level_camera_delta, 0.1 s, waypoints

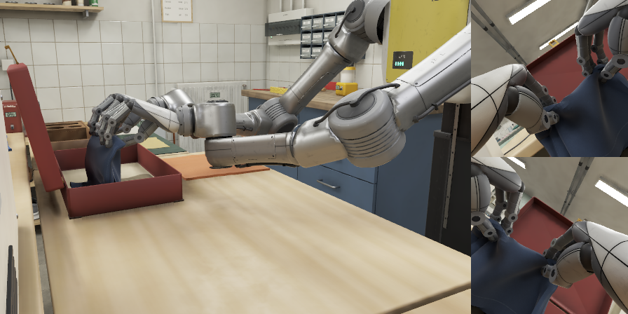R -314 176 984, -61 62 -50, -45 -79 -42, 0, tips 18 46 132, 28 62 137, 7 63 138, -12 53 131. L -264 175 883, -77 61 -19, 60 79 10, 2, tips 17 -39 134, 26 -56 136, 6 -59 135, -11 -49 130. Base. Camera 311, 0 23 97, 100 1 0

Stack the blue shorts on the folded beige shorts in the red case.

R504504503499500501499t504532483i493475489m498483492r500500500 L505505502501499499498t505461480i492525487m500512494r500502499 B501500500
